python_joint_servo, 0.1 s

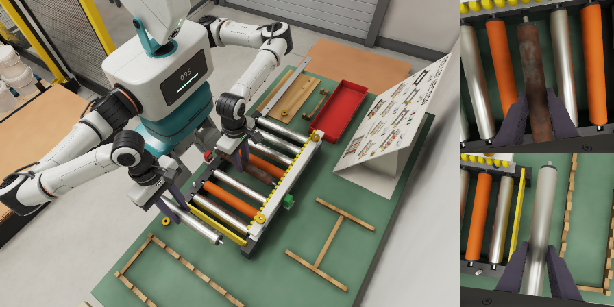R joints 124 77 -98 123 -80 97 -135, 393 -337 171, 25 0 -97, 2 -100 0, 31. L joints 104 -1 -92 85 -80 89 -93, 411 -80 97, 6 0 -100, 2 -100 0, 31. Torso joints 306. Base. Camera 750 -465 885, -41 41 -81, 80 60 -10
right.servo_j([2.162, 1.344, -1.703, 2.147, -1.401, 1.692, -2.352])
right.gripper.move(0.031)
left.servo_j([1.813, -0.014, -1.601, 1.478, -1.388, 1.556, -1.630])
left.gripper.move(0.031)
torso.move(0.306)
base.move(0.000, 0.000, 0.000)

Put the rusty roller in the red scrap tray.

right.servo_j([2.163, 1.335, -1.700, 2.154, -1.399, 1.691, -2.336])
right.gripper.move(0.000)
left.servo_j([1.918, 0.005, -1.563, 1.516, -1.347, 1.593, -1.591])
left.gripper.move(0.021)
